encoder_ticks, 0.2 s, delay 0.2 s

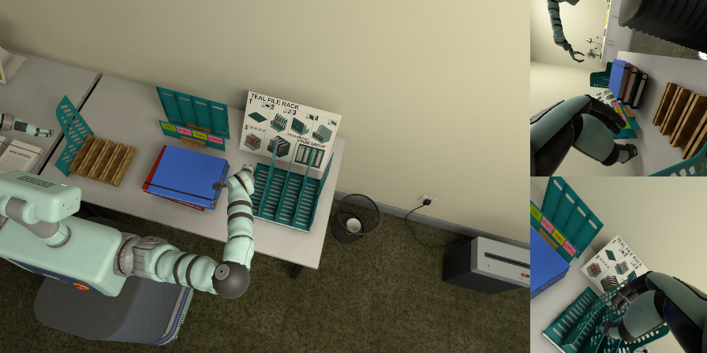R joints 38 125 -39 123 112 -46 41, 394 -419 384, 0 0 -100, 100 0 0, 27, tips 12 20 105, 18 59 105, 3 59 105. L joints -1 79 10 102 -79 78 57, 410 400 295, 51 -13 -85, 7 99 -10, 27, tips 13 -20 105, 18 -59 105, 3 -59 106. Torso joints 300. Base. Camera -111 -572 1523, 43 7 -90, 27 -96 5
2483,3475,1606,3450,3319,1530,2511,27,12,20,105,18,59,105,3,59,105,2033,2949,2161,3208,1153,2940,2698,27,13,-20,105,18,-59,105,3,-59,106,300,0,0,2048

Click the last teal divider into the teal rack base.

2483,3474,1606,3449,3319,1530,2510,27,12,19,105,18,59,106,4,59,106,2145,2895,2017,3099,1122,2935,2625,30,13,-18,105,18,-61,105,3,-61,106,300,0,0,2048
